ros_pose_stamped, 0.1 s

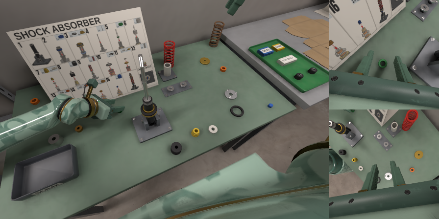R 527 -394 359, 15 30 -94, 88 -48 -1, 28. L 563 24 44, 36 -60 -71, -85 -52 0, 48. Camera 163 -28 544, 50 -21 -84, -39 -92 0
right_pose: {position: {x: 0.5268, y: -0.3936, z: 0.3591}, orientation: {x: -0.848, y: -0.501, z: -0.145, w: 0.092}}
right_gripper: {position: 0.0285}
left_pose: {position: {x: 0.5628, y: 0.0242, z: 0.0438}, orientation: {x: 0.807, y: -0.454, z: 0.329, w: 0.185}}
left_gripper: {position: 0.0478}

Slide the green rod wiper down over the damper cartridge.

right_pose: {position: {x: 0.5268, y: -0.3935, z: 0.3590}, orientation: {x: -0.848, y: -0.501, z: -0.145, w: 0.092}}
left_pose: {position: {x: 0.5618, y: 0.0250, z: 0.0406}, orientation: {x: 0.808, y: -0.453, z: 0.330, w: 0.184}}
